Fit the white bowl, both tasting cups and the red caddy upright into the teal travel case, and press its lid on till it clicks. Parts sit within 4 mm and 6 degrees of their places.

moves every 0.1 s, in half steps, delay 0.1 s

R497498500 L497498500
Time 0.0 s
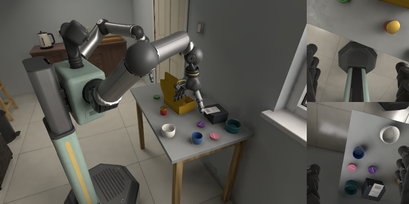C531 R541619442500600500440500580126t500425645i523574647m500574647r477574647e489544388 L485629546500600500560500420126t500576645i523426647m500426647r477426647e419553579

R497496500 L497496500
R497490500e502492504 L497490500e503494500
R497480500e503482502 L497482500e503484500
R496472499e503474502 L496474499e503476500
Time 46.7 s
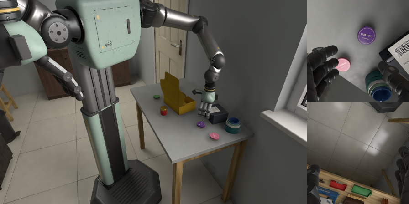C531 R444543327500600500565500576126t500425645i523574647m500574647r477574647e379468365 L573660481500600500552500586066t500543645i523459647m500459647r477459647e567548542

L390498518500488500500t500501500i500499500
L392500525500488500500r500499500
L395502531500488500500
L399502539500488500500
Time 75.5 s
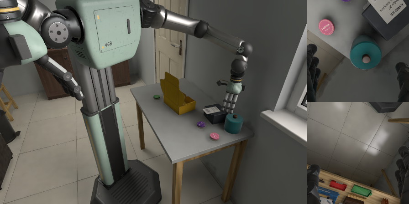C531 R444543327500600500565500576126t500425645i523574647m500574647r477574647e379468365 L607646479501600500557500582126t500575644i523426646m500426647r477426647e568553536

L470498501
hold
hold
hold
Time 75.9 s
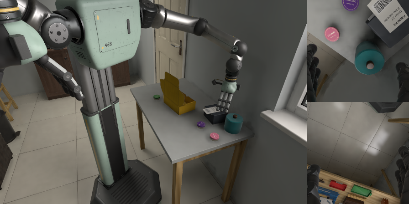C531 R444543327500600500565500576126t500425645i523574647m500574647r477574647e379469365 L602645479500600499556500583126t500576644i523426647m500426647r477426647e568550539

hold
hold
hold
hold
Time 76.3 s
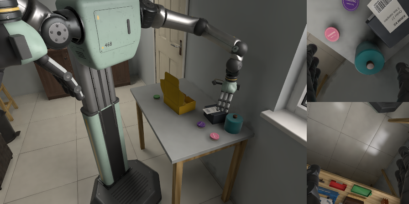C531 R444543327500600500565500576126t500425645i523574647m500574647r477574647e379469365 L602645479500600499557501582126t500576644i523426647m500426647r477426647e568550539

hold
hold
hold
hold
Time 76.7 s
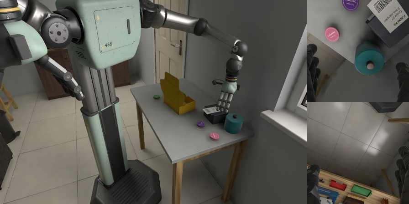C531 R444543327500600500565500576126t500425645i523574647m500574647r477574647e379469365 L602645479500600499557501582126t500576644i523426647m500426647r477426647e568550539

done
